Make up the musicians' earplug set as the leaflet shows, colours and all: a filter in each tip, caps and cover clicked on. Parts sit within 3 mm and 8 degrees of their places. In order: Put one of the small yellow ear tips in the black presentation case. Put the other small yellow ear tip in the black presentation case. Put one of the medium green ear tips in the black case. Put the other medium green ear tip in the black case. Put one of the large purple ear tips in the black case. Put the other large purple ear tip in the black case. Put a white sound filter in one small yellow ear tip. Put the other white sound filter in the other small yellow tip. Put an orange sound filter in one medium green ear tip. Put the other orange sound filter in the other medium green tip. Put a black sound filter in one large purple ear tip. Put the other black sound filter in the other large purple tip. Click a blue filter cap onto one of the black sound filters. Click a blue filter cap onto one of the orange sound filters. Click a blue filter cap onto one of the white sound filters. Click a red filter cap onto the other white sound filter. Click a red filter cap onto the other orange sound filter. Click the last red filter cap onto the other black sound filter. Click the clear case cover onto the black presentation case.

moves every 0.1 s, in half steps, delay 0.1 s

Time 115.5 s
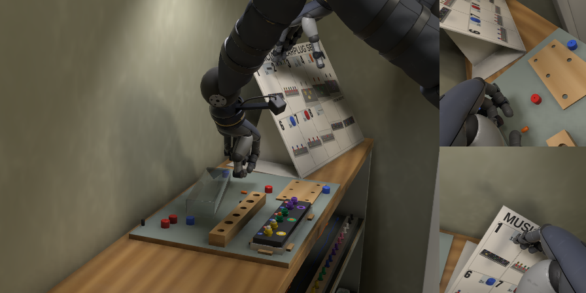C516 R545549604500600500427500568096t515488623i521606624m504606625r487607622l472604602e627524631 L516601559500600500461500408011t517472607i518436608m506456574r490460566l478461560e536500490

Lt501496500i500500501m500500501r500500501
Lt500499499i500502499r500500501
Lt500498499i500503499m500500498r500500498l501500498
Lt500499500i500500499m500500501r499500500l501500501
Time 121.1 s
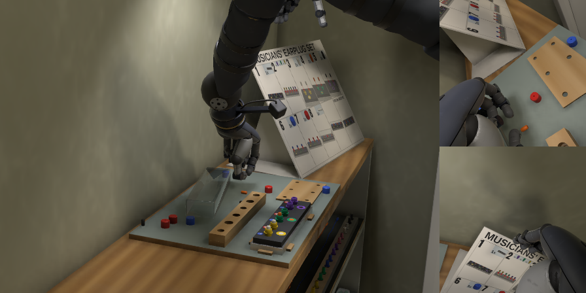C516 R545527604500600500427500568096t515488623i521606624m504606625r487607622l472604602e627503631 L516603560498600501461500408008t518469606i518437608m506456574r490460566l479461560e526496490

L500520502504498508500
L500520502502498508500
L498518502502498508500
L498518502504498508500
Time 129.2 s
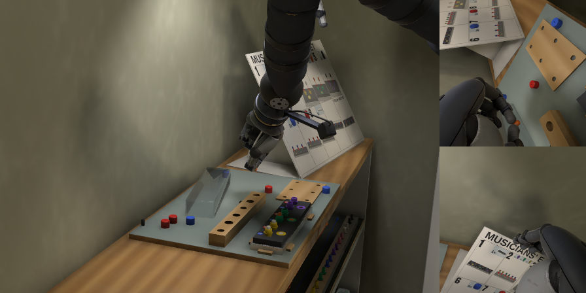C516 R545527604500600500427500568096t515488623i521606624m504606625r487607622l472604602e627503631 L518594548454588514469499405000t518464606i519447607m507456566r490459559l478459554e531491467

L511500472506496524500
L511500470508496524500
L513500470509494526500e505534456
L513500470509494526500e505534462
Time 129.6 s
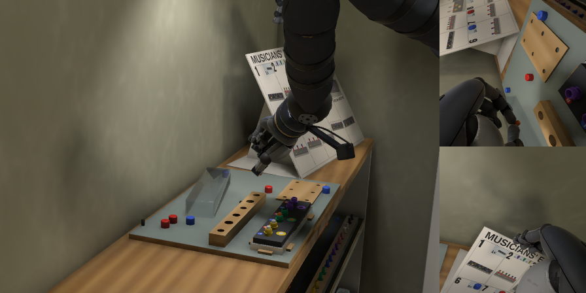C516 R545527604500600500427500568096t515488623i521606624m504606625r487607622l472604602e627503631 L520594542438577517472499404000t518464606i519447607m507456566r490459559l478459554e533498456

L511498470507496526500e507540458
L511500470507496526500e509546458
L511502470508494524500t499498500i500502499e511548460
L511502470508494524500m500500501e513548464
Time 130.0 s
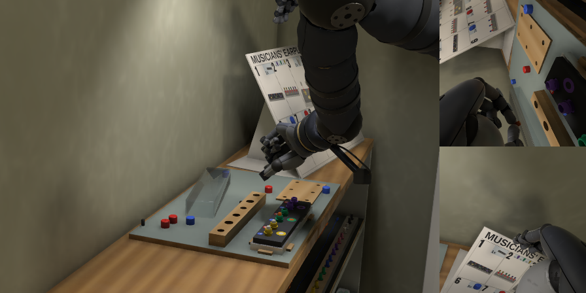C516 R545527604500600500427500568096t515488623i521606624m504606625r487607622l472604602e627503631 L522593535424562518476500403000t518464606i519448607m507456566r490459559l478459554e534506447

L509500472507496526500r500500501l500501501
L509502472507496526500t500498499
L509504472508496524500
L511502472508496522500
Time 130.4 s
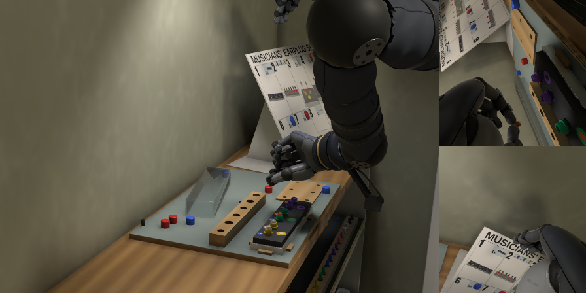C516 R545527604500600500427500568096t515488623i521606624m504606625r487607622l472604602e627503631 L524593529413545519480501402000t517464607i519448607m507456567r490459560l478460555e537517439

L511498472506494522500
L512498476506494522500
L510502478506496522500
L510508482506496520500
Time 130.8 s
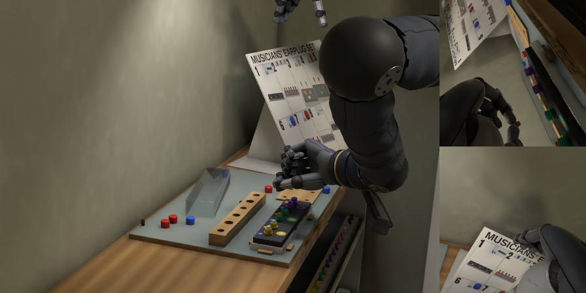C516 R545527604500600500427500568096t515488623i521606624m504606625r487607622l472604602e627503631 L526592523406529518483504402000t517464607i519448607m507456567r490459560l478460555e541525434

L510512486506496520500
L508516490504496516500
L508518494504498512500e541552473
L508516498502500508500e536540479
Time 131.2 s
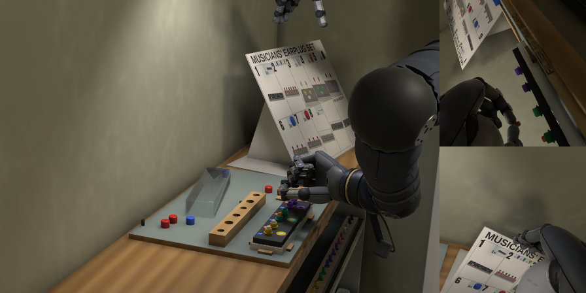C516 R545527604500600500427500568096t515488623i521606624m504606625r487607622l472604602e627503631 L528594520402515516485506401000t517464607i519448607m507456567r490459560l478460555e549538427

L508516498
L506514498
L504510498
L504508498
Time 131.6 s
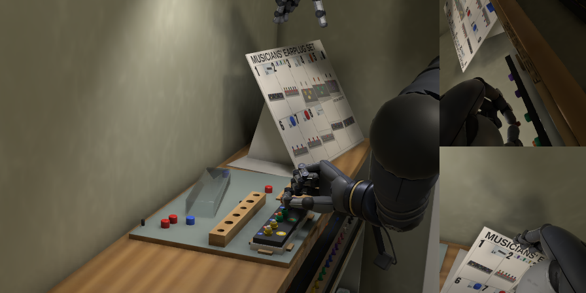C516 R545527604500600500427500568096t515488623i521606624m504606625r487607622l472604602e627503631 L529597519402513516485506401000t517464607i519448607m507456567r490459560l478460555e555545424

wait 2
L500500500
hold
L500502500
L502504502
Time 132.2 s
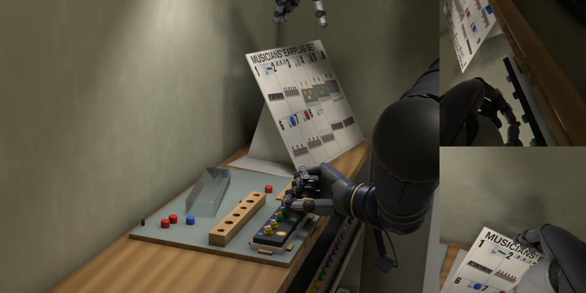C516 R545527604500600500427500568096t515488623i521606624m504606625r487607622l472604602e627503631 L530598519402513516485506401000t517464607i519448607m507456567r490459560l478460555e556546424

L504504502
L502506500
L500506500
hold
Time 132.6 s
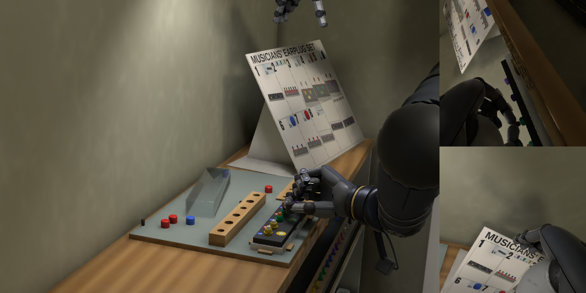C516 R545527604500600500427500568096t515488623i521606624m504606625r487607622l472604602e627503631 L530600519402513516485506401000t517464607i519448607m507456567r490459560l478460555e557547424

hold
hold
L502500500t501497498m500500501
L502502500
hold
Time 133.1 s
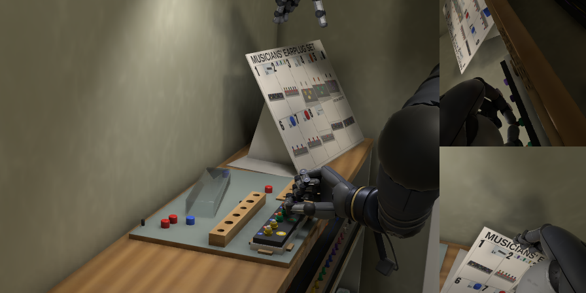C516 R545527604500600500427500568096t515488623i521606624m504606625r487607622l472604602e627503631 L530600519402513516485506401000t517463607i519447607m507456568r490459560l478460555e557548424

L500502500
hold
L500502502
L500502502
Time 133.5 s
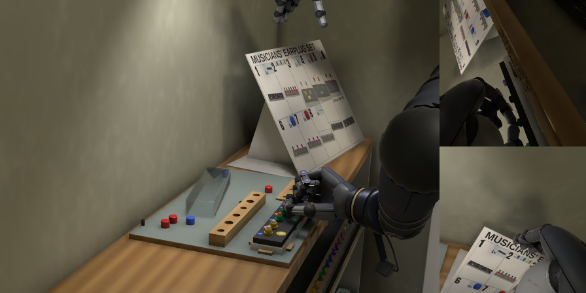C516 R545527604500600500427500568096t515488623i521606624m504606625r487607622l472604602e627503631 L530600519402513516485506401000t518463606i519447607m507456568r490459560l478460555e557548423

L500502500
hold
hold
hold
Lt500498499i500502500
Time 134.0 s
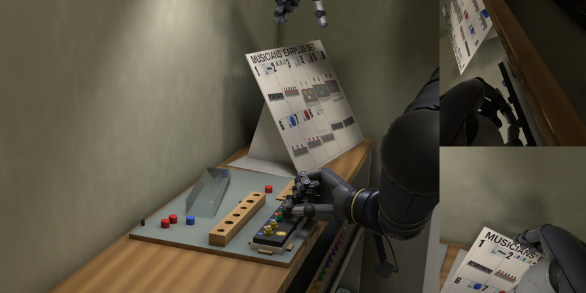C516 R545527604500600500427500568096t515488623i521606624m504606625r487607622l472604602e627503631 L530601520402513516485506401000t518463606i519447607m507456568r490459560l478460555e558549423

Lt500499500i500501500
Lt500501500i500499500
Lt500502500i500498499
L500500500t500504500i499496499
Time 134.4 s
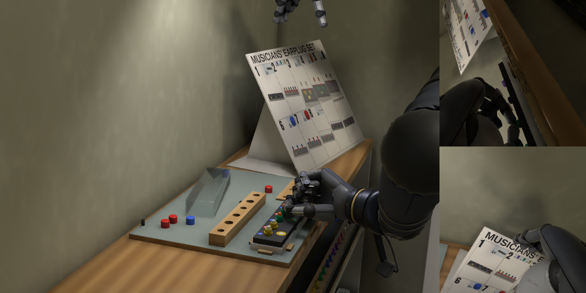C516 R545527604500600500427500568096t515488623i521606624m504606625r487607622l472604602e627503631 L530601520402513516485506401000t517464607i519447608m507456568r490459560l478460555e558549423

Lt500504500i499493500m500500502r500500501l500500501
Lt500502500r500500502l500500502
Lm500501503l501501502
Lm500500502r500500502l500500502
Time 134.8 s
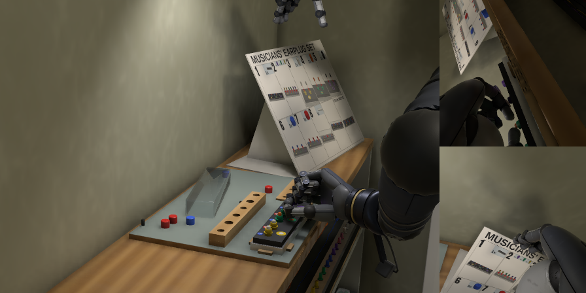C516 R545527604500600500427500568096t515488623i521606624m504606625r487607622l472604602e627503631 L530601520402513516485506401004t517467606i518440607m507456570r490459562l478460556e558549423

Lm500500502r500501503l500500502
Lm500500502l500500502
Lm500500502
Lm500500502r500500501
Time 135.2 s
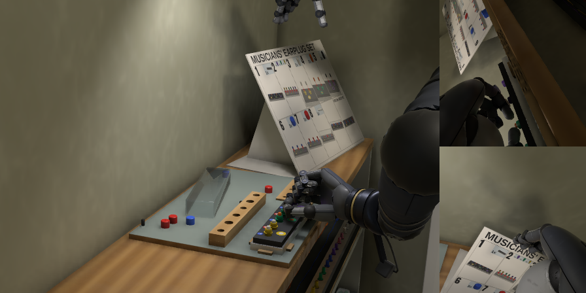C516 R545527604500600500427500568096t515488623i521606624m504606625r487607622l472604602e627503631 L530601520402513516485506401004t517467606i518440607m507457572r490460565l478461559e558549423

Lr500500501
L502492500l501500501
L502484500
L502478498
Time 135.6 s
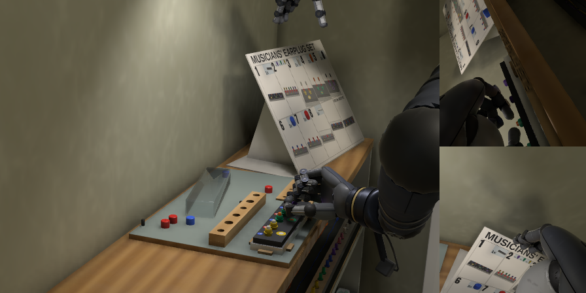C516 R545527604500600500427500568096t515488623i521606624m504606625r487607622l472604602e627503631 L530600520402513516485506401004t517467606i518440607m507457574r490460566l479461559e558548423

L502474498
L496472496500502496500
L490470496498504492500
L484470496496506486500e417388568
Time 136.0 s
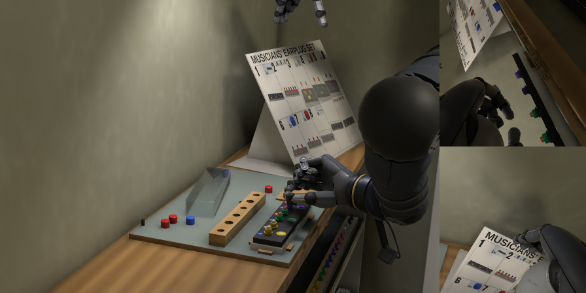C516 R545527604500600500427500568096t515488623i521606624m504606625r487607622l472604602e627503631 L530594519403515517484506402004t517467606i518440607m507457574r490460566l479461560e551540426

L478470494494508482500e418362592
L472470491492508480500e442354599
L468472489492508480500e472360593
L464478489494508480500e496378578
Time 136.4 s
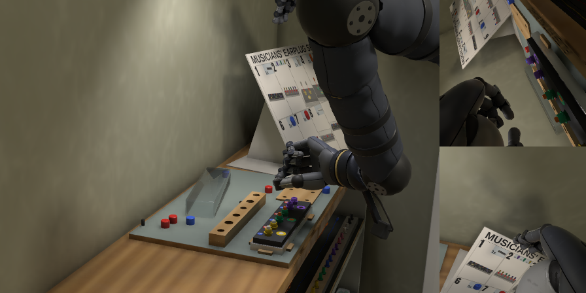C516 R545527604500600500427500568096t515488623i521606624m504606625r487607622l472604602e627503631 L525588517407530523477504403004t517467606i518440607m507457574r490460566l479461560e535511444

L460488489494510478500e509398564
L454496489492510476500e517418552
L452500489492510476500e519434542
L452500491492510476500e521448532
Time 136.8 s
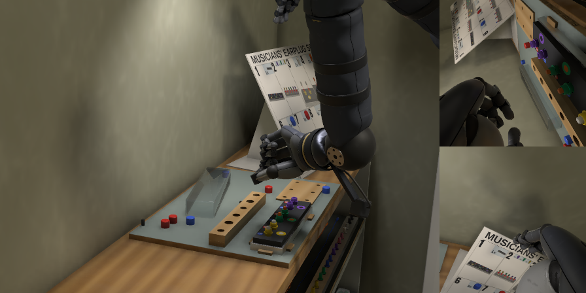C516 R545527604500600500427500568096t515488623i521606624m504606625r487607622l472604602e627503631 L516586515416547528470503405004t517467606i518440607m507457574r490460566l479461560e536488459

L452500491492510476500e522462512
L454498491492510476500e520476494
L454498491492510478500e516486488
L454500491492510478500e508494496
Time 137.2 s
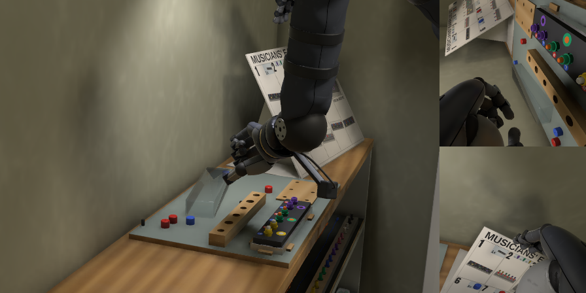C516 R545527604500600500427500568096t515488623i521606624m504606625r487607622l472604602e627503631 L505587513428562530463503407004t517467606i518440607m507457574r490460566l479461560e541479462

L454502491494508478500e496498516
L458502493494506484500e489498528
L462502495496504488500
L466502493
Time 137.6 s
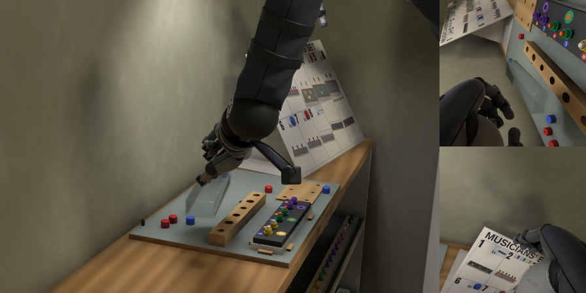C516 R545527604500600500427500568096t515488623i521606624m504606625r487607622l472604602e627503631 L496588511439573531458503409004t517467606i518440607m507457574r490460566l479461560e540478465

L468502493
L470502493
L474502495
L478502496
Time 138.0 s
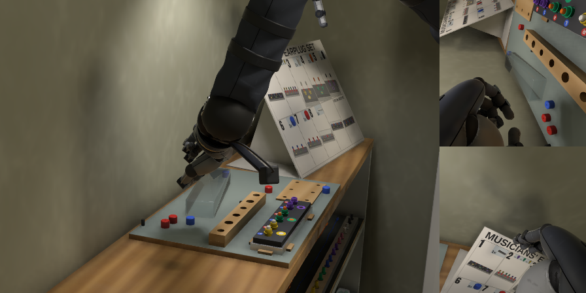C516 R545527604500600500427500568096t515488623i521606624m504606625r487607622l472604602e627503631 L489588510441574531458504410004t517467606i518440607m507457574r490460566l479461560e538480467

L482502498
L490500498
hold
hold
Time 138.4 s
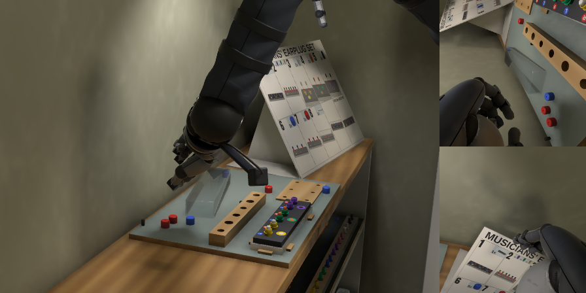C516 R545527604500600500427500568096t515488623i521606624m504606625r487607622l472604602e627503631 L485589509441574531458504409004t517467606i518440607m507457574r490460566l479461560e536482468

hold
Lt500500501i499498502
Lt501507508i498490511
Lt500521517i496473518
Lt499536517i496464514
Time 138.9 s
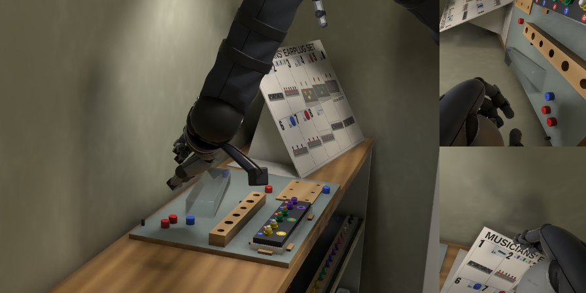C516 R545527604500600500427500568096t515488623i521606624m504606625r487607622l472604602e627503631 L486589509441574531458504409011t518471611i516433615m507457574r490460566l479461560e536482468

Lt499536509i500469505
Lt498524500i501482498
Lt498512497i501492498
hold
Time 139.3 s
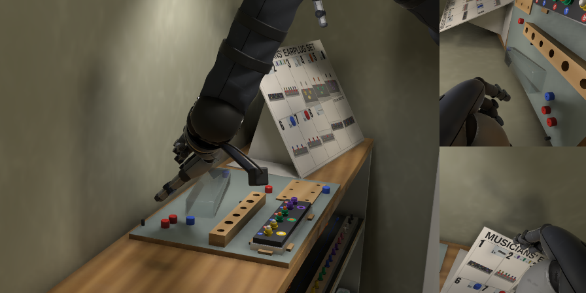C516 R545527604500600500427500568096t515488623i521606624m504606625r487607622l472604602e627503631 L486589509441574531458504409067t516509624i515397624m507457574r490460566l479461560e536482468

Li500498500
hold
hold
L496504502t500496501i500504501
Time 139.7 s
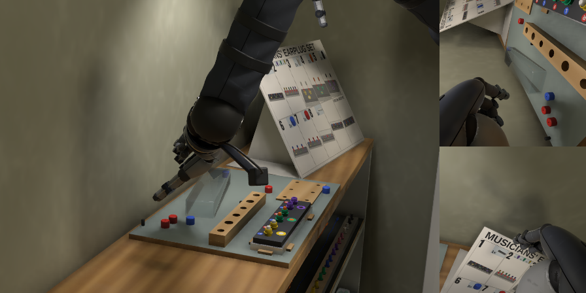C516 R545527604500600500427500568096t515488623i521606624m504606625r487607622l472604602e627503631 L486589509441574531458504409071t515512623i515395624m507457574r490460566l479461560e536482468

L490508504t500491502i500503501l500500499
L486510506t500488503i500505502m500500497r500500497l500500498
L484512508t500491501i500505500m499500500r499500500l499500500
L484514508t500490500i500510500r500500501l500500501
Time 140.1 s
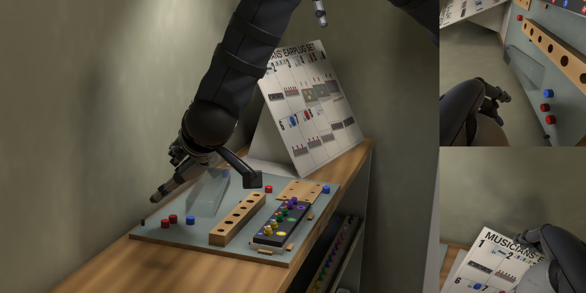C516 R545527604500600500427500568096t515488623i521606624m504606625r487607622l472604602e627503631 L483591510441574531458504409059t515503625i515401626m507457572r490460565l479461558e535484468

L482514508t500493499i500510499
L480516508t500493499i500510499
L478518508t500491500i500511500
L478518510t500490500i500513500
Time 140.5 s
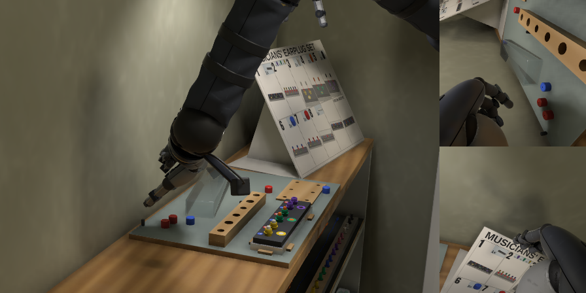C516 R545527604500600500427500568096t515488623i521606624m504606625r487607622l472604602e627503631 L479594512441574531458504409043t515493625i515414625m506457574r490460566l479461560e532488470

L478516510t500490500i500512500
L482516508t500491500i500512500
L486518506t500491500i500512500
L488520504t500491500i500512500
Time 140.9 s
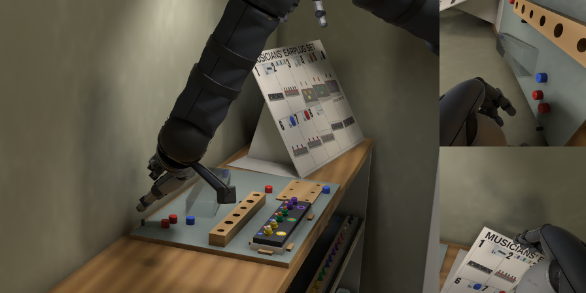C516 R545527604500600500427500568096t515488623i521606624m504606625r487607622l472604602e627503631 L474598514441574531458504410024t515482625i515429625m506457574r490460566l479461560e529493471

L490518504t500489500i500506500
L492516504i500503500
L494512502t500495499i501506499m500499500r500500499l500500499
L498506500t500498500i500502500m500499501r499500500l500501500
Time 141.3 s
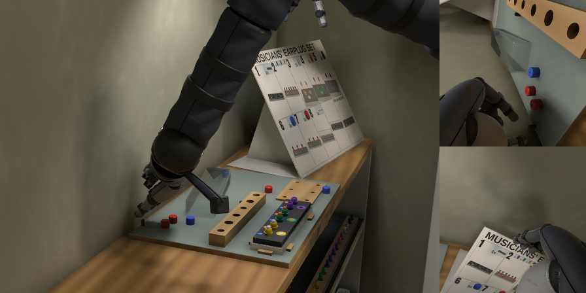C516 R545527604500600500427500568096t515488623i521606624m504606625r487607622l472604602e627503631 L472602515441574531458504409009t515471625i515437626m506457574r490460566l479461560e527497472

Lt500497499i500503499l500500499
Lt500494499i500504499m500500498r500500498l500500498
Lt500499500i500501500m501500500r501500500l500499500
L500500500t500496499i500504499m500500498r500500499l500500499
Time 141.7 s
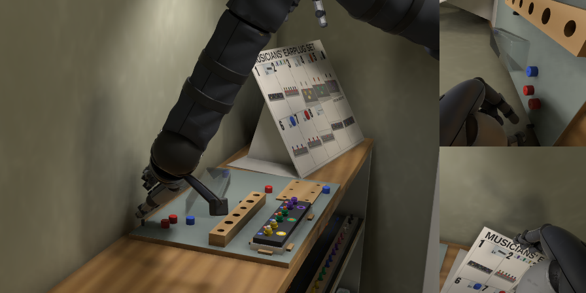C516 R545527604500600500427500568096t515488623i521606624m504606625r487607622l472604602e627503631 L472603515441574531458504409002t515466624i516442625m506456573r490460565l479461558e527498472

L498504502t500501501i500497501m500500501r500500501l500500501
L496506502
L496508500r500500501
L498510500t500501500m500500501
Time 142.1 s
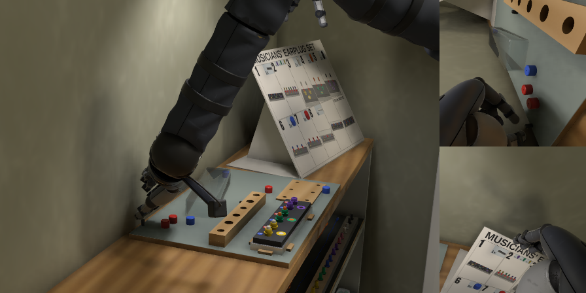C516 R545527604500600500427500568096t515488623i521606624m504606625r487607622l472604602e627503631 L471604515441574531458504409003t515467625i516440625m506456574r490460566l478461559e526499473

L500512500
L502512500i499499500
L500510500
L500508500
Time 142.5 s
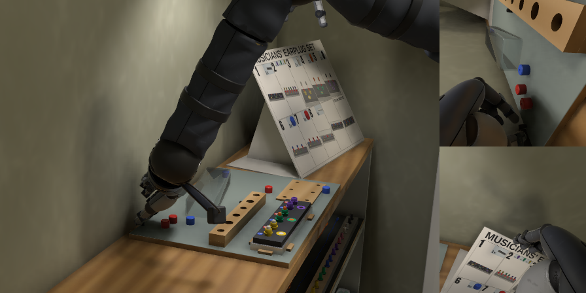C516 R545527604500600500427500568096t515488623i521606624m504606625r487607622l472604602e627503631 L471606515441574531458504409004t515467624i516440625m506456574r490460566l478461559e526501472

hold
L500502500
hold
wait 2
L502498500t500496500i500504500
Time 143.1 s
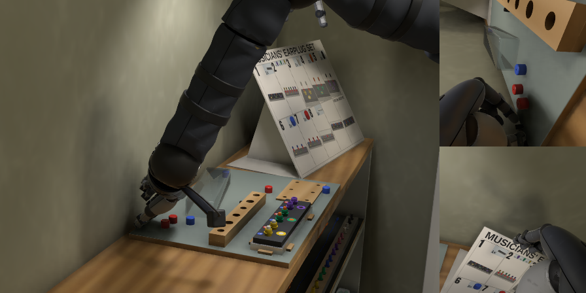C516 R545527604500600500427500568096t515488623i521606624m504606625r487607622l472604602e627503631 L471607515441574531458504409005t515467624i515439625m506456575r490460566l478461559e525503472

Lt500495500i501505500
Lt500495500i501505500
L500500500t500495500i501506500
Lt500496500i500505500
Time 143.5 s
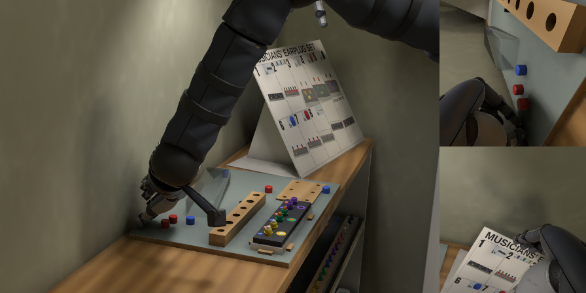C516 R545527604500600500427500568096t515488623i521606624m504606625r487607622l472604602e627503631 L471607515440574531458504409000t515463624i516444626m506456574r490460566l478461559e525502472

Lt500498499i500503499
Lt501496498i501504497m500500497r500500498l501500499
Lt501493498i501506498r500500497l501500498
Lt501491498i501506498m500500497l501500497
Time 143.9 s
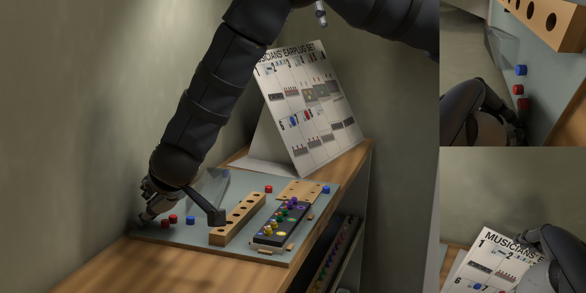C516 R545527604500600500427500568096t515488623i521606624m504606625r487607622l472604602e627503631 L471607515441574531458504409000t515463624i516446626m506456573r490460565l479461559e525502472

Lt501492499m500500497r500500497
hold
Lt501495499i501506499l500499499
Lt500498499i500502499m500500501r500500501l500500501
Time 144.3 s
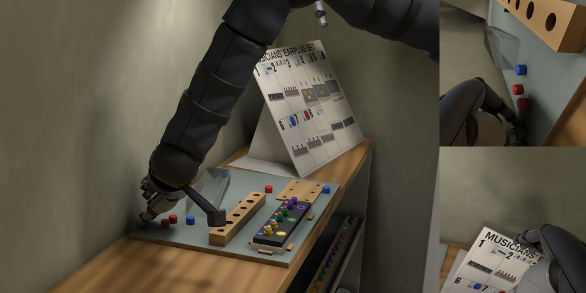C516 R545527604500600500427500568096t515488623i521606624m504606625r487607622l472604602e627503631 L471607515440574531458504409000t514461625i516446626m506456570r490460562l479461556e525502472

Lt500501500i500499500m500500502l500500501
Lt500502499i499497500
Lt500502499i499494500
Lt500503499i499493500
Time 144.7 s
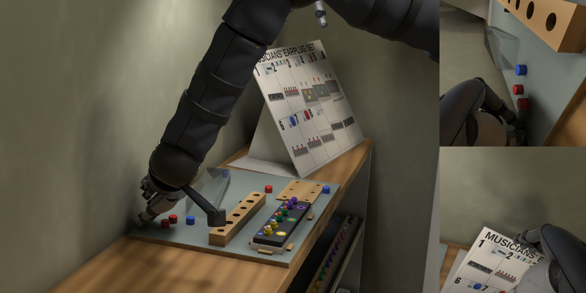C516 R545527604500600500427500568096t515488623i521606624m504606625r487607622l472604602e627503631 L471607515441574531458504409000t514464625i516447626m506456571r490460563l479461557e525502472

Lt501504499i498487500m500500501r500500501l500500501
Lt501502500i499493499m500500502r500500502l500500502
Li500497499
Lr500500502
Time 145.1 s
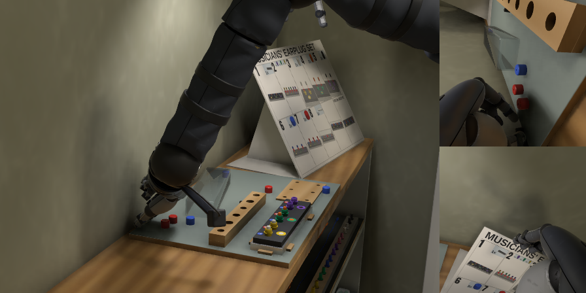C516 R545527604500600500427500568096t515488623i521606624m504606625r487607622l472604602e627503631 L471607515441574531458504409006t514468624i515438626m506456573r490460564l479461558e525502472

Li500501500m500500501l500500501
Li500501500
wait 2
L500494500
L500490500
L500486500
